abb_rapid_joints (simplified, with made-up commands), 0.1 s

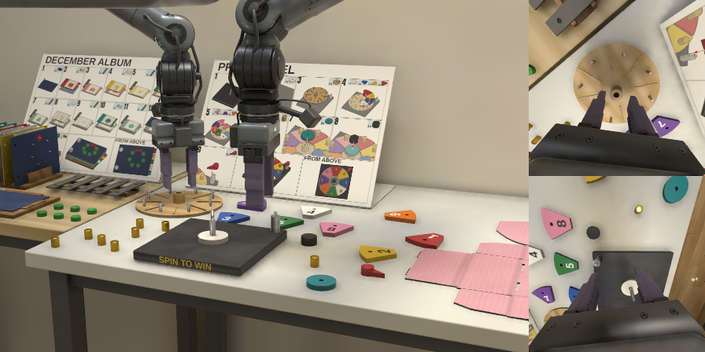R joints 83 17 -119 116 -65 -19 85, 306 -70 95, 0 0 -100, -98 -19 0, 61. L joints 80 28 -118 85 -58 -6 13, 478 181 52, 0 0 -100, 70 -71 0, 40. Torso joints 597. Base. Camera -765 -542 421, 89 39 -24, 40 -92 -1
T_ROB_R: MoveAbsJ [82.7,17.4,-118.5,115.7,-64.7,-19.2,85.0], v10, fine, tool0;
T_ROB_R: g_MoveTo 60.9;
T_ROB_L: MoveAbsJ [80.4,27.5,-117.7,85.2,-57.6,-5.8,12.7], v10, fine, tool0;
T_ROB_L: g_MoveTo 39.8;
Set_torso [596.7];
Set_base [0.0,0.0,0.0];

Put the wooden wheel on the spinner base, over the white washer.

T_ROB_R: MoveAbsJ [88.1,26.6,-124.3,116.6,-58.5,-16.5,55.1], v500, fine, tool0;
T_ROB_L: MoveAbsJ [80.4,27.6,-117.7,85.1,-57.5,-5.8,12.7], v10, fine, tool0;
Set_base [-0.1,0.0,0.0];
